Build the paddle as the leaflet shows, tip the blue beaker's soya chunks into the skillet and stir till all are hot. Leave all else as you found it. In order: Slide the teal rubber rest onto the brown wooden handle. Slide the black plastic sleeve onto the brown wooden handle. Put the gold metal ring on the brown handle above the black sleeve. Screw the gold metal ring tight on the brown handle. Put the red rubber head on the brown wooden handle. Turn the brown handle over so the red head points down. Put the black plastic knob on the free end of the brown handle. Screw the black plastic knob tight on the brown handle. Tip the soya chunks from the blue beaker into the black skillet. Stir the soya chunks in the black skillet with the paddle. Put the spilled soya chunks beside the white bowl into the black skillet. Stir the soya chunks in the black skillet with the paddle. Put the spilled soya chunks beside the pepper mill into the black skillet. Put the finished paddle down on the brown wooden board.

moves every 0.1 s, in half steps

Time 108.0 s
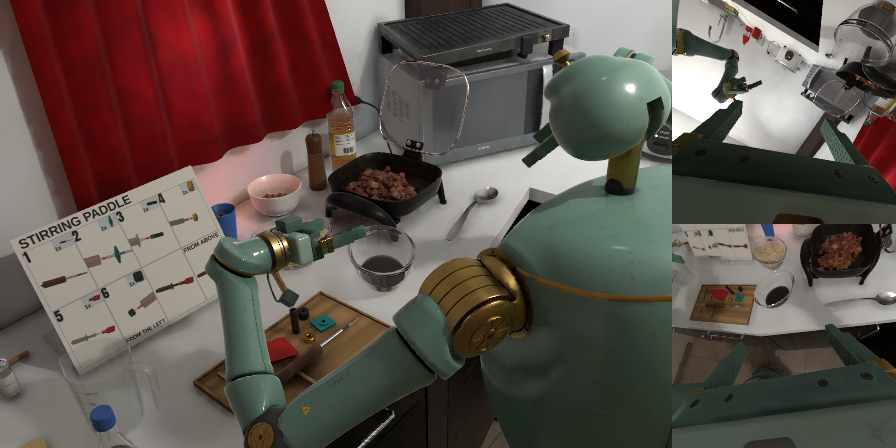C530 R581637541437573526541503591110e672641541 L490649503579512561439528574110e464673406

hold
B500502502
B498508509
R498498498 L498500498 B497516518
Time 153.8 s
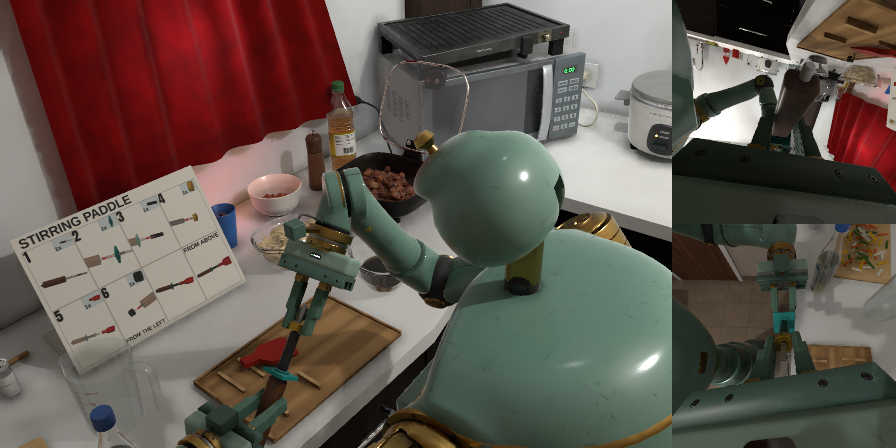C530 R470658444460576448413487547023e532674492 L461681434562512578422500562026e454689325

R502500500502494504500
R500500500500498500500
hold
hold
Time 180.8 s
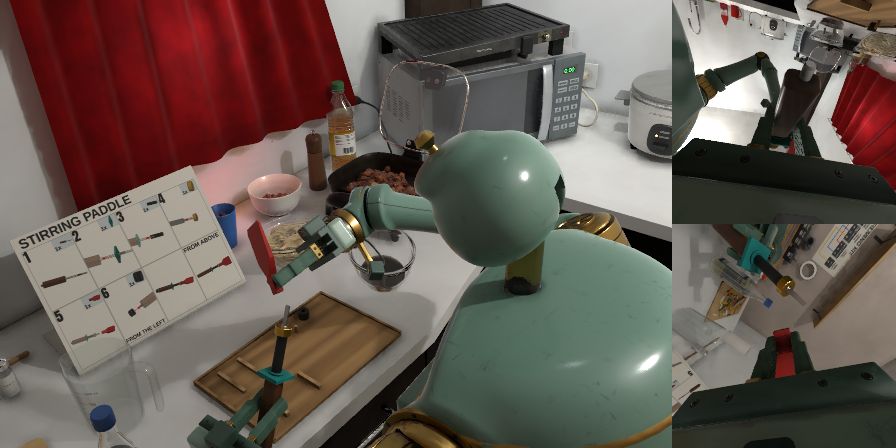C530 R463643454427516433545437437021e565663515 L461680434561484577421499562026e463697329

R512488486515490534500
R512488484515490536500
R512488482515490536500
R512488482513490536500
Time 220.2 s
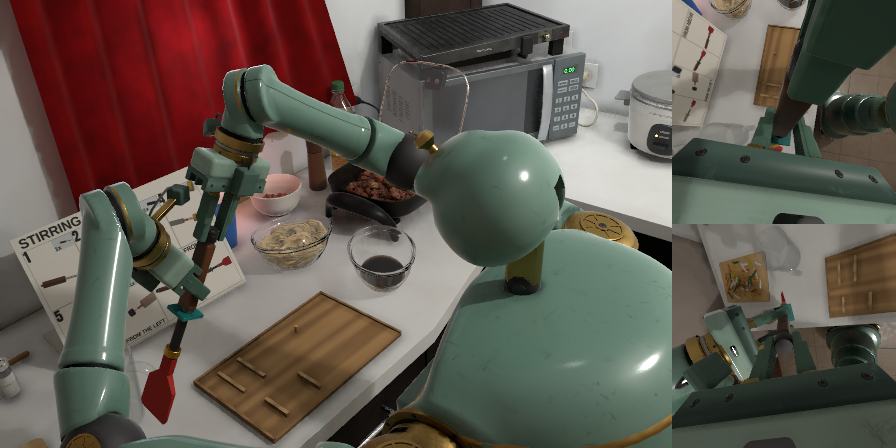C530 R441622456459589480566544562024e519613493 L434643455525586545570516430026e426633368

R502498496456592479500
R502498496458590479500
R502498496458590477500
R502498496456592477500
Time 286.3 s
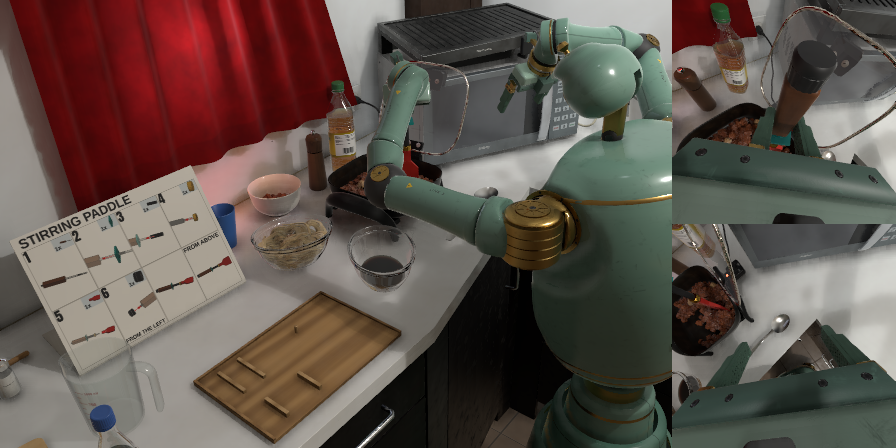C530 R600651637480587546591500541099e673627644 L532653655506558581600500493026e512654547

L512496490500536500500
L508498492500536500500
L494498498502532500500
L476498506500524500500
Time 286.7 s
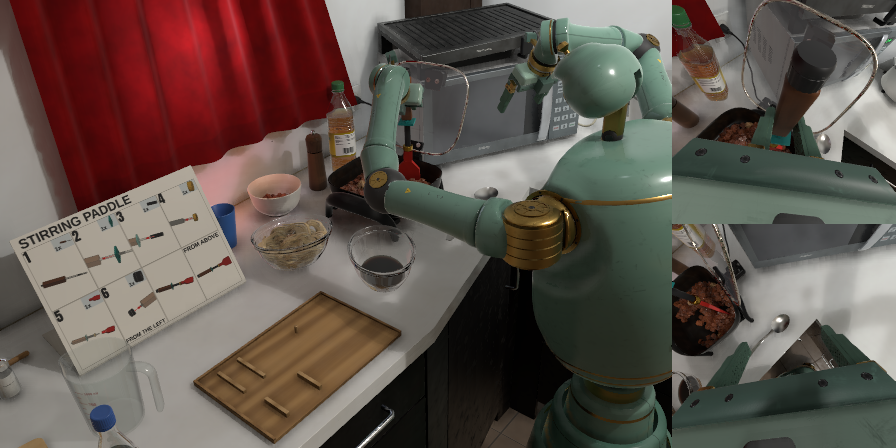C530 R600651637480587546591500540099e673627644 L534653653525558578595500470026e512656547

L464498513500514500500
L460498517500504502500
L458498517
L456498517500496502500
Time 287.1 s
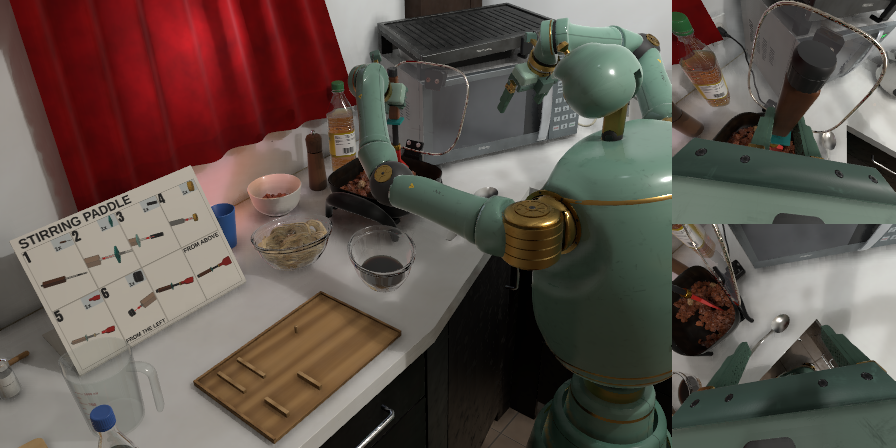C530 R600651637480587546591500540099e673627644 L525653657532558575592499461026e516653551

L454498519500490502500
L454498519500484502500
L456496517502476502500
L454496513502468500500
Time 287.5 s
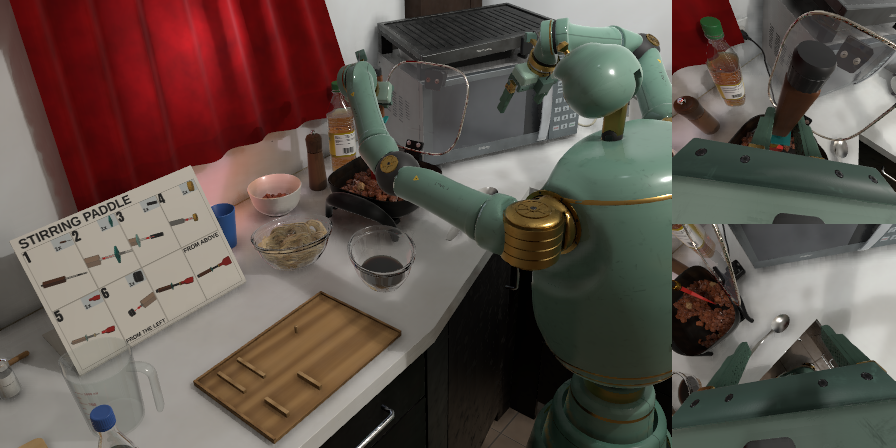C530 R600652638480587546591500540099e673627644 L515653661523558578596500472026e519650554

L454496501502470500500
L456498487500476502500
L460498475500478502500
L463498467500480502500
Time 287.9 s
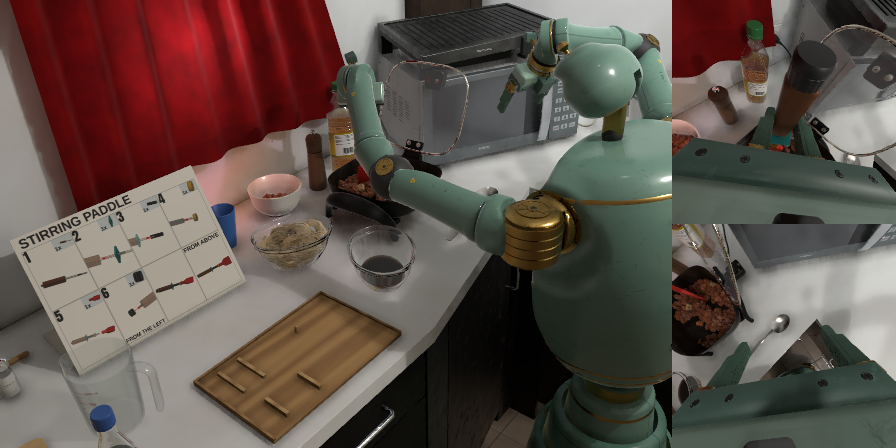C530 R600652638480587546591500540099e673627644 L507653661509558581599500489026e515651550

L471498461500492500500
L481498458498506500500e473506464
L499498460498518500500e477504468
L517498464500524500500
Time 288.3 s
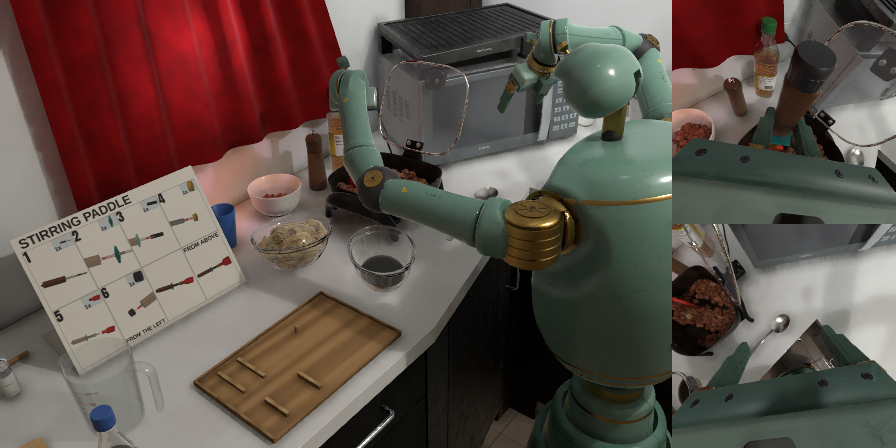C530 R600652637480587546591500541099e673627644 L502653652509558581599500490026e509653543

L532498473500518500500
L544498483
L550498489498502500500
L550498489
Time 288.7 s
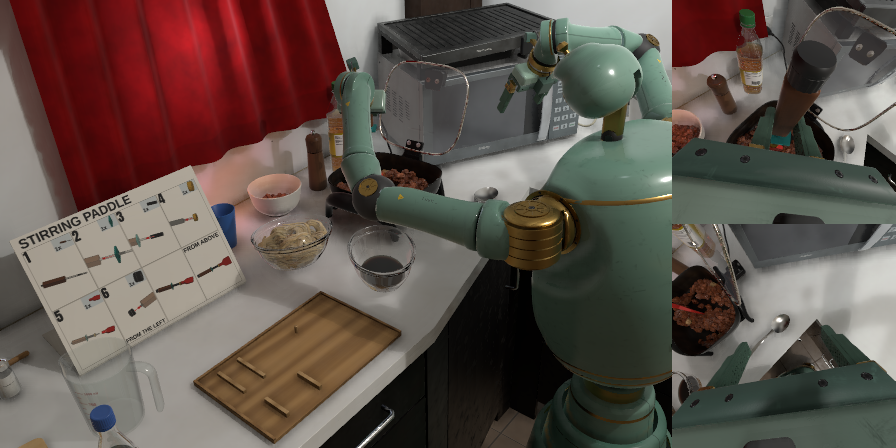C530 R600652637480587546591500541099e673627644 L510653647514558580598501482026e506655539

L548498489
L548500489
L550500489
L550498489
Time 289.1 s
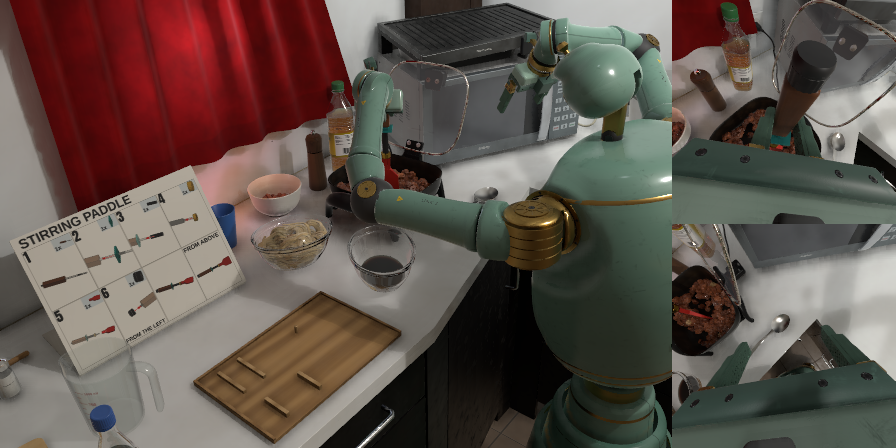C530 R600652637480587546591500541099e673627644 L518653645515558580598500482026e505655538

L548498489
L546498489500498500500
L542498491500488500500
L538498493500478498500
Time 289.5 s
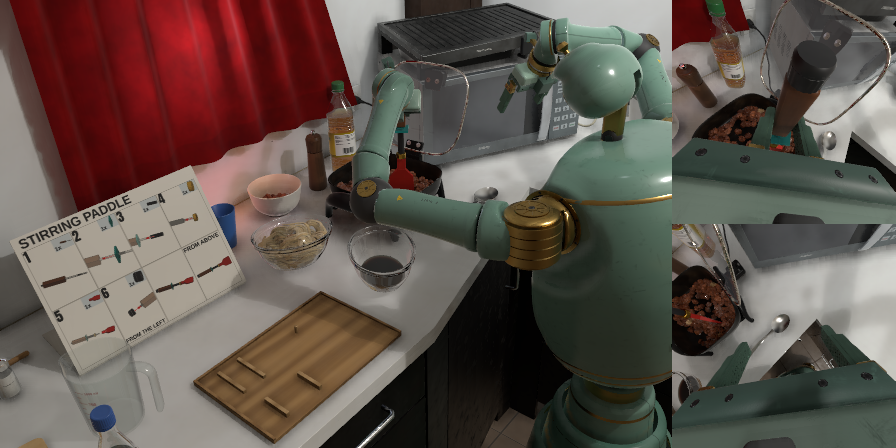C530 R600652637480587546591500540099e673627644 L529653643511558580599501486026e505655537

L526498498500470498500
L514498500500466498500
L508498502500464498500
L506498502500462500500
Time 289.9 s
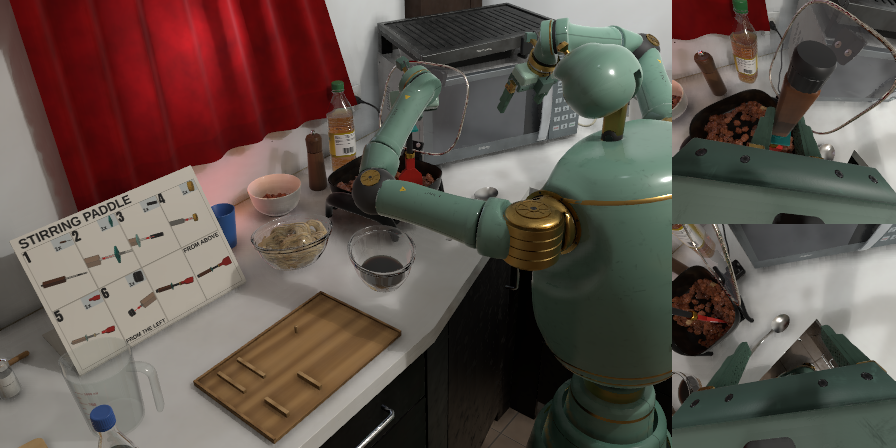C530 R600652637480587546591500540099e673627644 L533653643492558581599500510026e507651540

L506496502500462500500
L506498502500464500500
L504500502500464498500
L502498500500462498500
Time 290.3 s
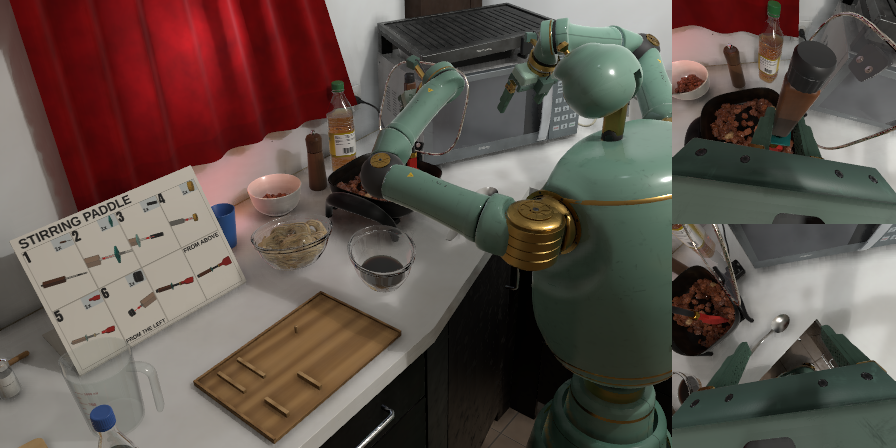C530 R600651637480587546591500540099e673627644 L534653644470558575593500537026e512645546

L504498500500462500500
L504498502500462500500
L504498502500464500500
L504498500502466500500
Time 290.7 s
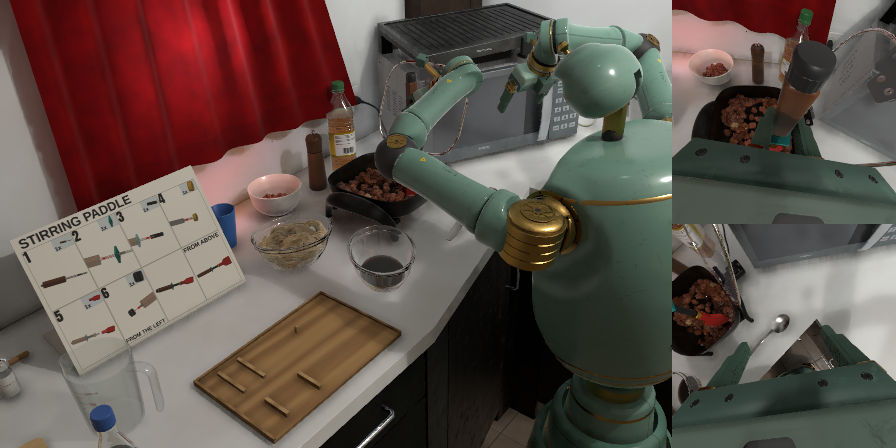C530 R600651637480587546591500540099e673627644 L534653644450559564579501562026e520639553

L504498500502478500500
L502498500
hold
hold
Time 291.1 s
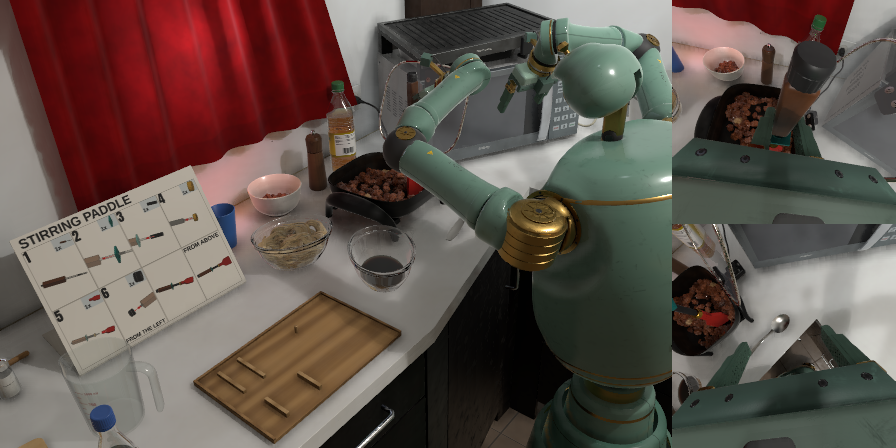C530 R600652638480587546591500540099e673627644 L534653644444558559572500569026e523637555

hold
hold
hold
hold
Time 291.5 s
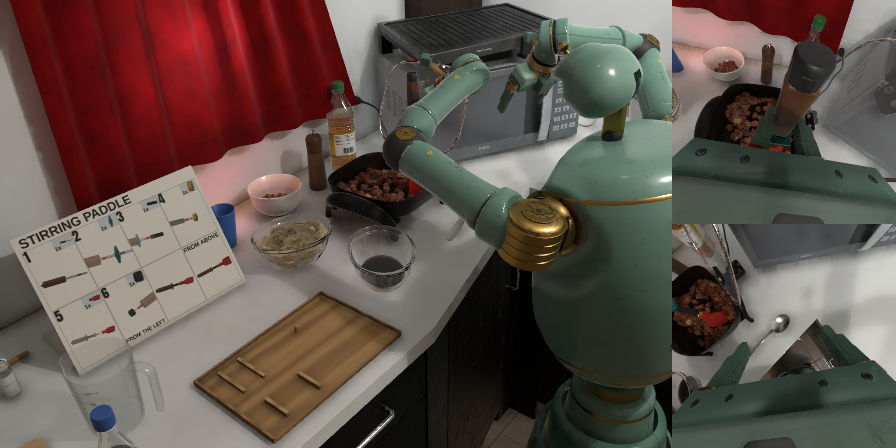C530 R600652637480587546591500540099e673627644 L534653644444558559572500569026e523637555

hold
hold
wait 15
L488496480502500502500
L475496464
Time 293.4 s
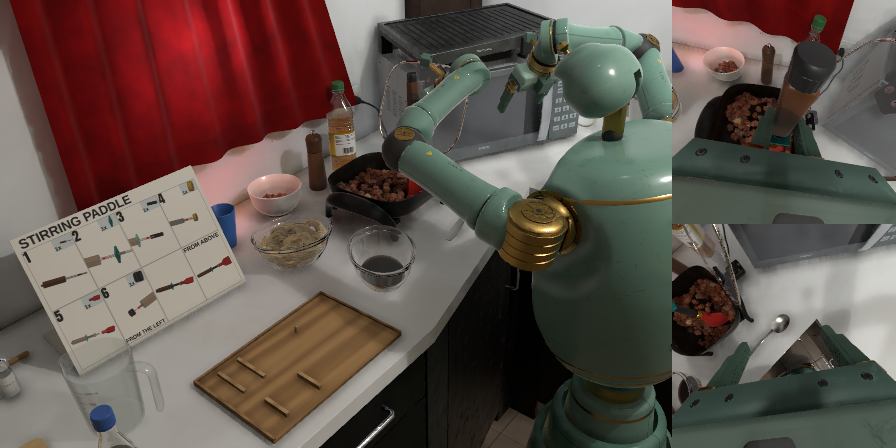C530 R600652638480587546591500540099e673627644 L534653644444558559573500569026e522637554

L465496461
L465498465
L465498467
L465498465
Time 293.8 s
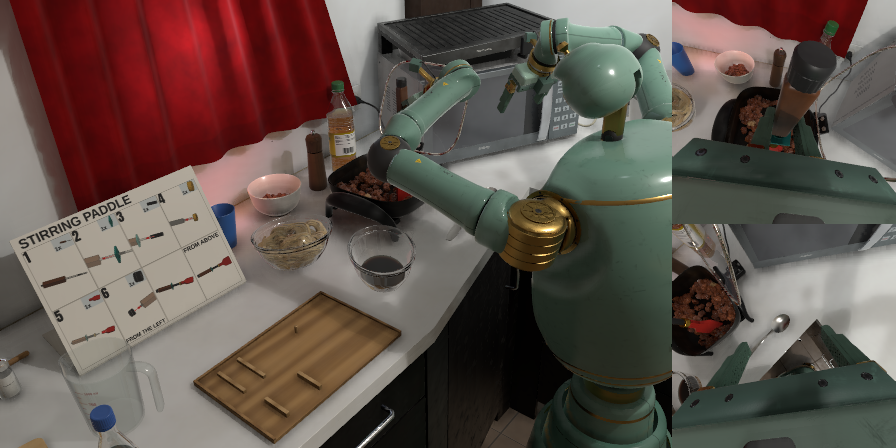C530 R600652638480587546591500541099e673627644 L526653635444557560573500569026e514638546

L465498465500502500500
L465500469500504500500
L464502479498514502500
L464502489498524504500
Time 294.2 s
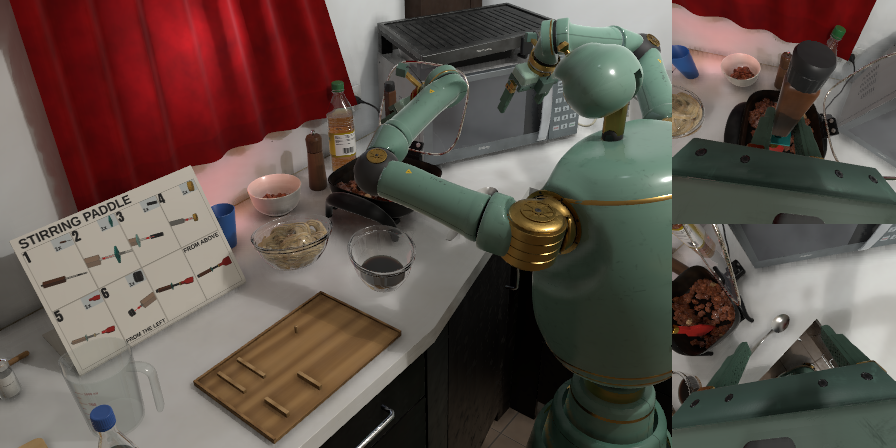C530 R600651637480587546591500541099e673627644 L519652630448557564576498565026e507641538

L466502501496532504500
L468502509494536506500
L476496514500536502500
L482498514502538500500
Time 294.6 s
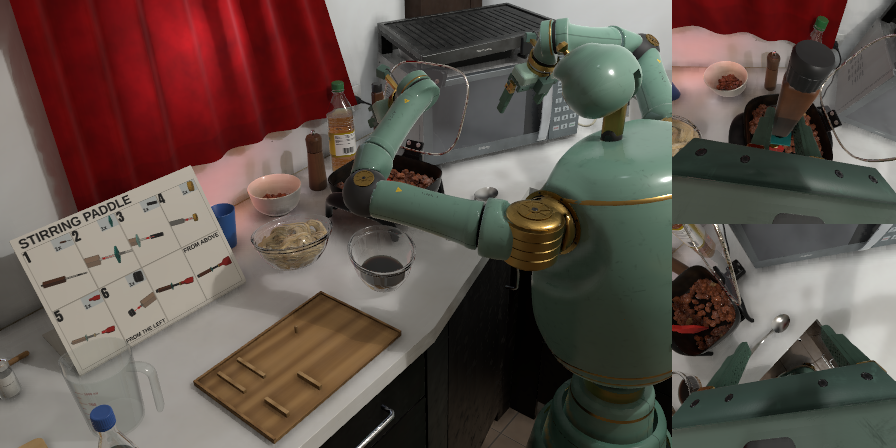C530 R600652637480587546591500541099e673627644 L513653631462557572589500547026e502648530

L482496512502538502500
L480496512502538502500
L480496512502538500500
L480496510502538500500
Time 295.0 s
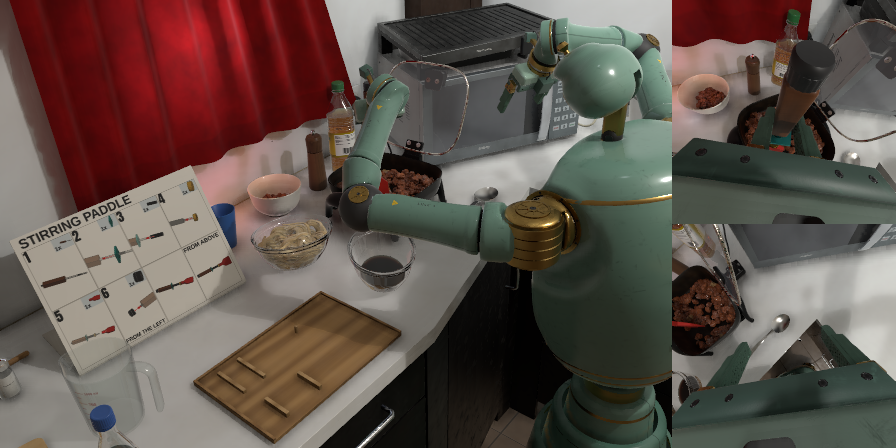C530 R600651637480587546591500541099e673627644 L508653634487557581599500516026e499653526

L480496508502536502500
L482498508500536502500
L484498510500538500500
L484498512502538500500
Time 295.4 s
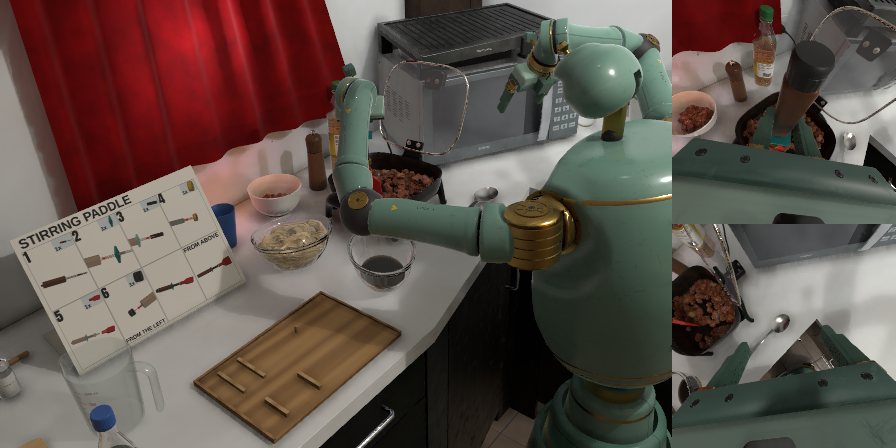C530 R600651637480587546591500540099e673627644 L504653636510557581599499488026e500656528

L482498512502538502500
L482498512500536502500
L486498510500536502500
L496498506502536502500
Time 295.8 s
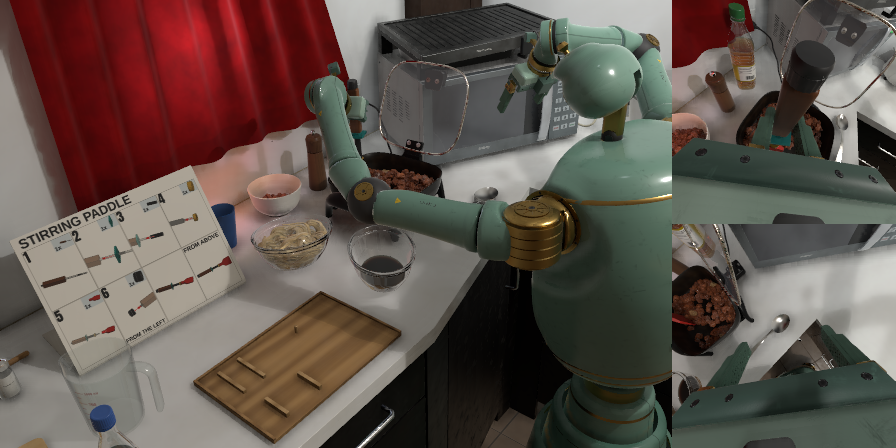C530 R600651637480587546591500540099e673627644 L501653639533557575592499461026e505653537

L514498492502532502500
L532500477502528502500
L537498469502520502500
L539498469500510500500
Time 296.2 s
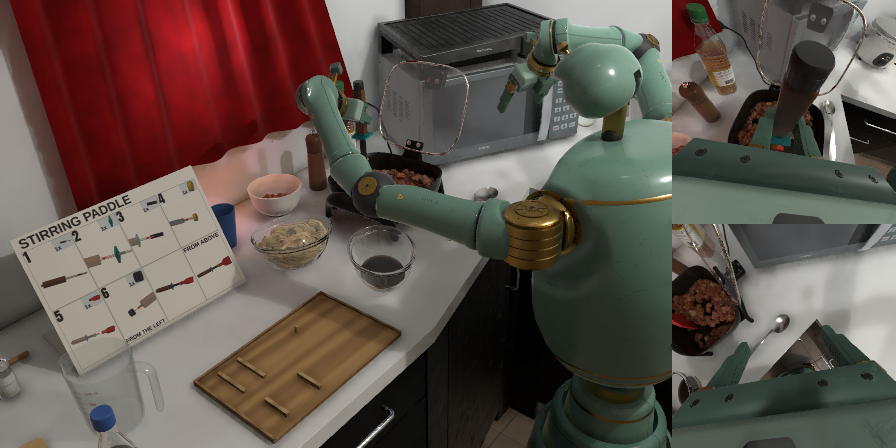C530 R600652637480587546591500541099e673627644 L506653636547557568582501443026e506653539

L541498469
L541498469500500500500
L541498471500494500500
L542500477498484500500
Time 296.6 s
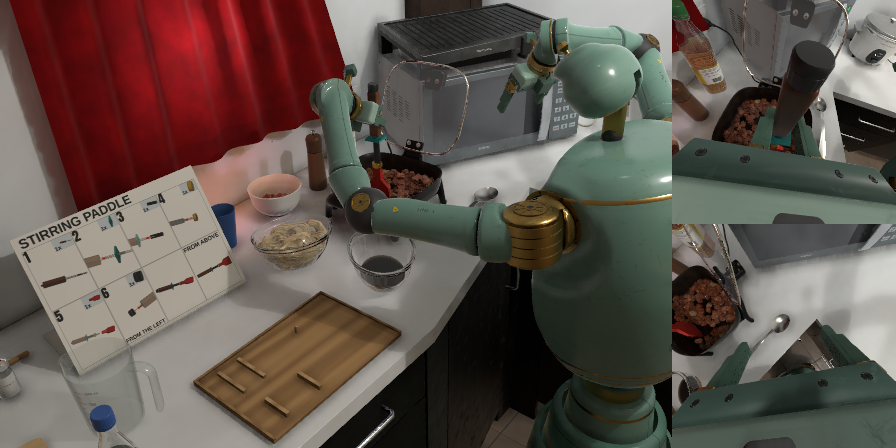C530 R600652637480587546591500541099e673627644 L514653630546557568582501443026e502658531

L536498487500474500500
L530498499500466498500e487498468
L524500508500464498500
L520500512500464498500
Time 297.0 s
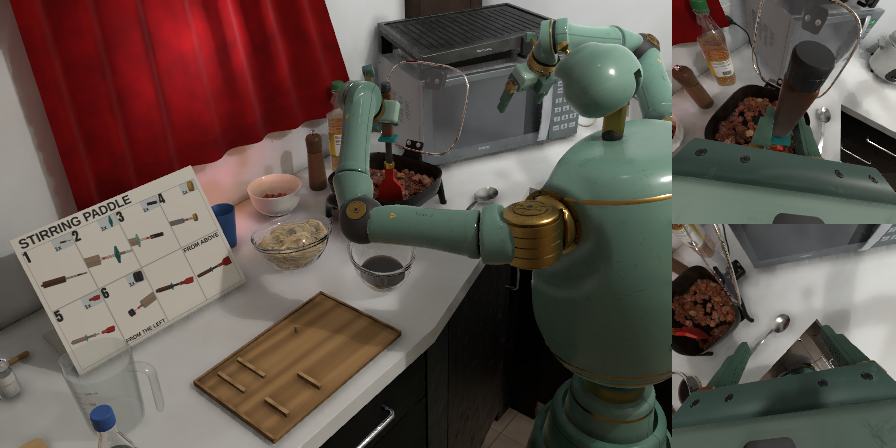C530 R600651637480587546591500541099e673627644 L520653629529557577593501464026e499659525

L520500516500464498500
L520496520500464498500
L526498526500466500500
L529498531500470500500
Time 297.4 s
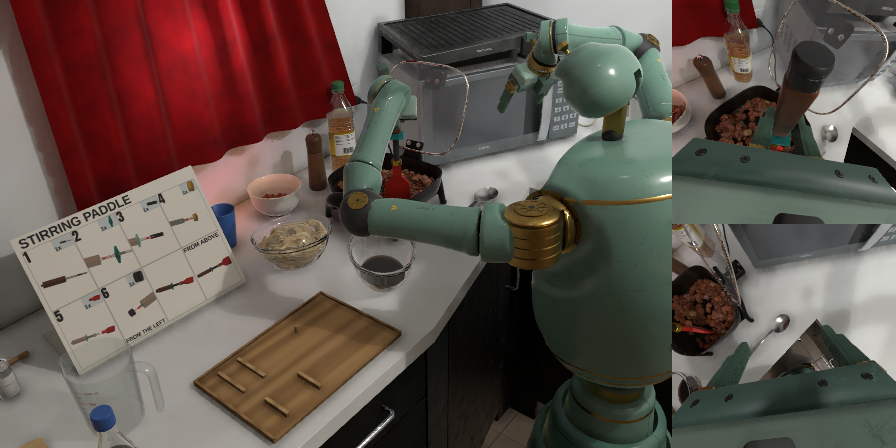C530 R600651637480587546591500540099e673627644 L525653634508557582599500490026e500655528

L529498537500482500500
L527498540500498498500
L521498540502514498500
L515498540502524500500
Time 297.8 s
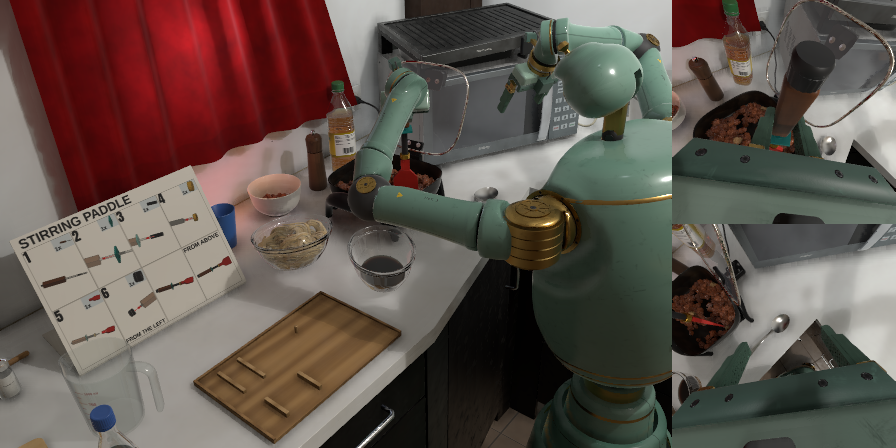C530 R600651637480587546591500540099e673627644 L530653642505558582600501493026e504653536

L495500532502522498500
L472500522502516498500
L458500515
L452498511
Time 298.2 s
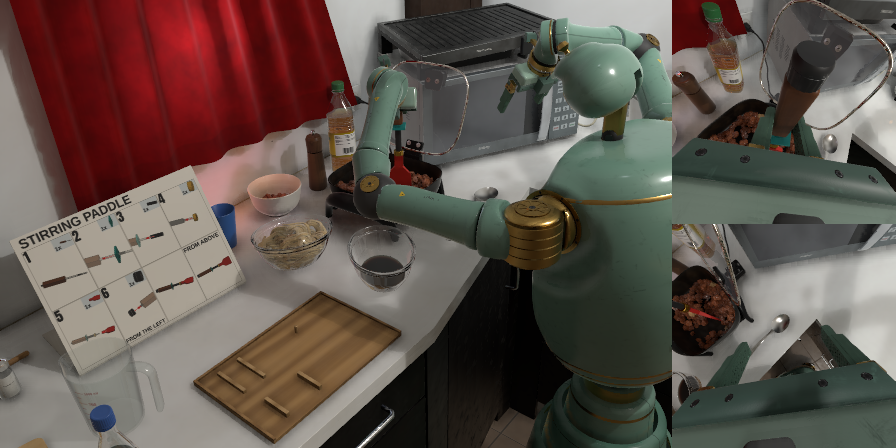C530 R600652637480587546591500540099e673627644 L526653648516557580598500481026e507654540

L452496509502500500500
L454496507
L454496507
L452498509
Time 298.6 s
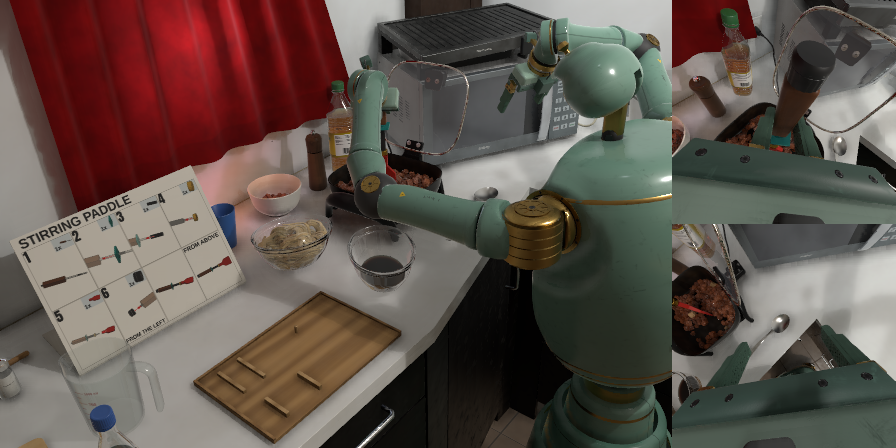C530 R600651637480587546591500540099e673627644 L515653650516557580598500480026e508654541

L452496509
L454498509
L454498509502494502500
L454498507502486502500
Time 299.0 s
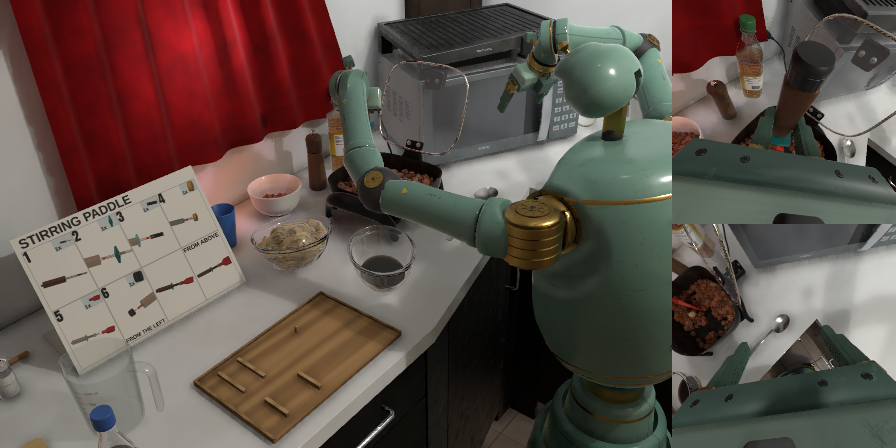C530 R600651637480587546591500540099e673627644 L505653652515557581598500482026e509653544

L464498503500476500500
L476498498500466500500
L484496494500462502500
L488498494500462502500
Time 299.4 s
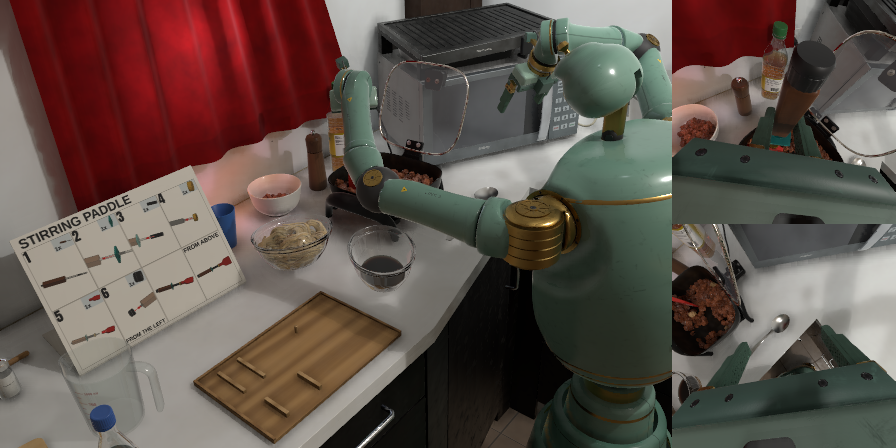C530 R600651637480587546591500540099e673627644 L499653653497557582600499504026e508652542

L490500494500462502500
L490500494498462502500
L490498494498462502500
L494498496498464500500
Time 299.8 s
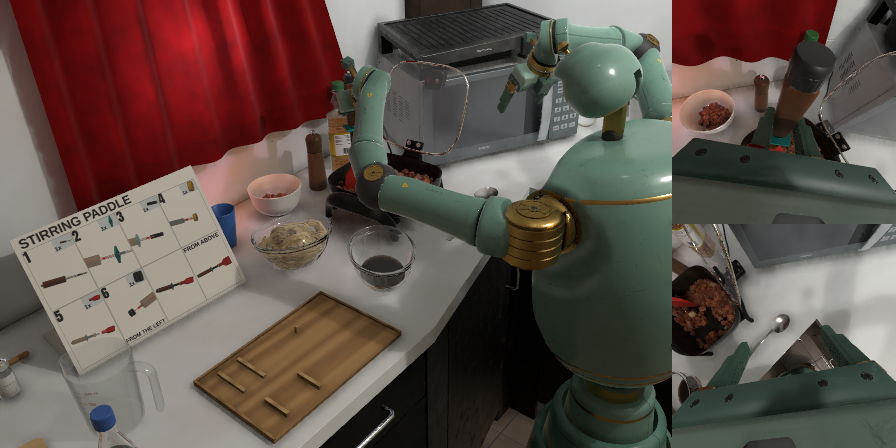C530 R600652637480587546591500540099e673627644 L496653652473557578595501532026e508649542

L496498494500464500500
L496498494500462500500e516480520
L496498492500462500500
L496498492500462500500
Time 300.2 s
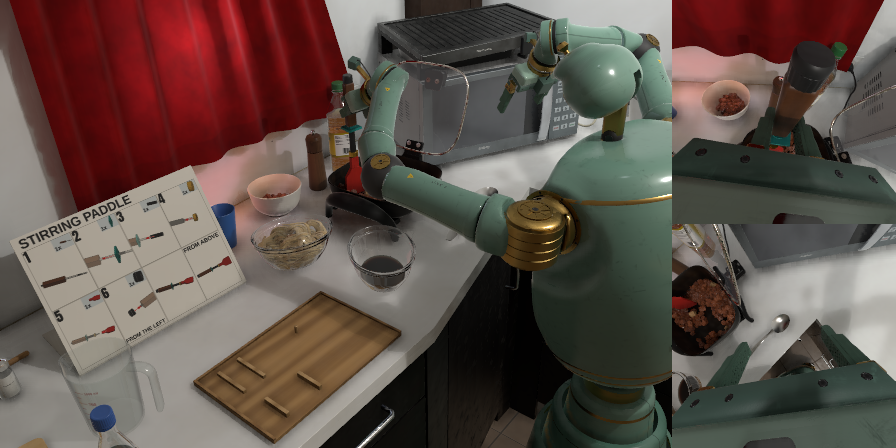C530 R600652637480587546591500540099e673627644 L495653651453557567582501557026e512646546

L496498494500462500500
L496500494500466500500
L500498496500478500500
hold
